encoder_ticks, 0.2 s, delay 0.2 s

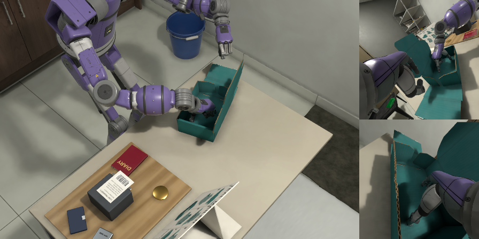R joints 81 25 -62 71 77 -57 -37, 576 -39 812, 1 0 -100, 36 93 0, 72, tips 16 -13 122, 15 106 123, 6 43 74, -10 40 66. L joints 43 40 -6 113 72 -63 -24, 520 179 957, 27 -30 -91, -63 66 -41, 8, tips 17 -31 108, 18 -64 110, 6 -44 75, -10 -40 66. Torso joints 425. Base. Camera 1220 -1008 2246, -39 49 -78, 80 60 -3
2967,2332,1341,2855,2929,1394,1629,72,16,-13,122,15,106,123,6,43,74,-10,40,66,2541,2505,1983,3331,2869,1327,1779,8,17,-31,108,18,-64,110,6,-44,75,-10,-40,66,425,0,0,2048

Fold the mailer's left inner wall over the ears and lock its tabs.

2954,2327,1341,2832,2936,1406,1601,57,10,-5,123,16,90,128,6,44,74,-10,40,66,2547,2503,1979,3325,2869,1326,1778,94,17,10,124,22,-102,125,7,-100,126,-10,-40,67,425,0,0,2048
